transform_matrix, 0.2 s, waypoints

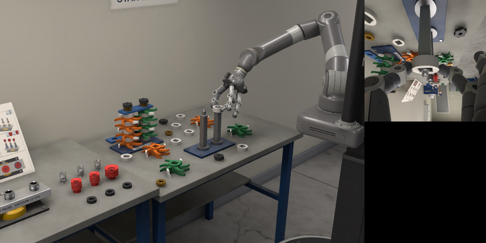R 558 163 203, 15 63 -76, -96 27 3, 46, tips 0 -36 176, 30 97 176, 0 34 178, -30 108 170. Base. Camera -705 1824 903, 63 -70 -35, -74 -67 1
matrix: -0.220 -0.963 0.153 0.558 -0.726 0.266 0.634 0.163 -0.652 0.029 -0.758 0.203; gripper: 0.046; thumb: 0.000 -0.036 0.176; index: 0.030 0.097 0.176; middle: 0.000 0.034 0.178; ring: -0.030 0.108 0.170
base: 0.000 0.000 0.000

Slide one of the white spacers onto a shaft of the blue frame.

matrix: -0.222 -0.963 0.153 0.558 -0.726 0.268 0.633 0.163 -0.651 0.029 -0.759 0.175; gripper: 0.032; thumb: 0.000 -0.023 0.173; middle: 0.000 0.017 0.173
